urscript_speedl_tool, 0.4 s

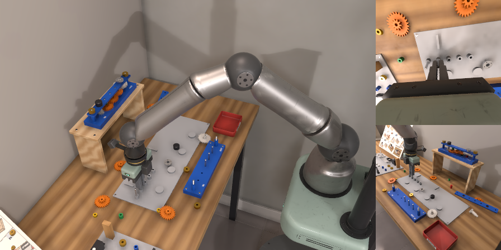R -172 984 794, 0 100 0, 42 0 91, 4. Camera 1025, -1 67 74, 100 2 0

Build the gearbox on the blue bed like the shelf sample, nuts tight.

speedl(in_tool([-0.041, 0.040, -0.067, 0.00, -0.01, 0.03]), a=5)
rq_move(254)
